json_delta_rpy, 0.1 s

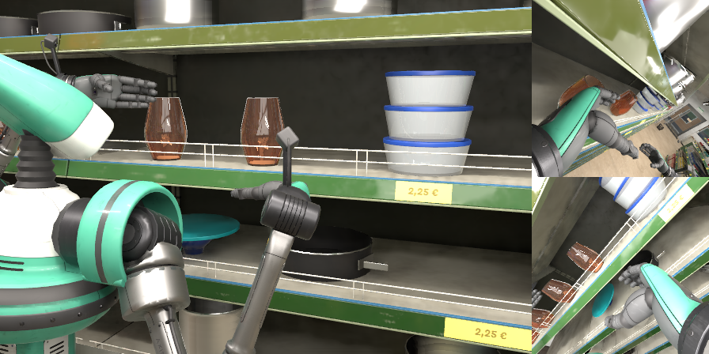R 160 -374 249, 47 88 -10, 87 -48 -8, 77, tips 15 1 124, 21 92 126, 4 93 125, -12 93 122, -28 96 106. L 305 -6 428, -26 -96 -12, -96 26 -3, 96, tips 15 12 123, 21 -106 124, 4 -106 125, -13 -107 122, -28 -104 102. Camera -651 -717 424, 91 37 -17, 38 -93 0

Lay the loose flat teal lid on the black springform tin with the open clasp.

{"right": {"position": {"x": -0.1, "y": 0.6, "z": 0.0}, "rotation": {"roll": 2.7, "pitch": 1.8, "yaw": 2.5}, "grip": 0.59, "thumb": {"thumb_x": 0.0, "thumb_y": 2.7, "thumb_z": 0.1}, "index": {"index_x": 0.0, "index_y": -3.0, "index_z": 0.1}, "middle": {"middle_x": 0.0, "middle_y": -2.8, "middle_z": 0.0}, "ring": {"ring_x": 0.0, "ring_y": -2.8, "ring_z": 0.0}, "little": {"little_x": 0.0, "little_y": -5.0, "little_z": 0.3}}}
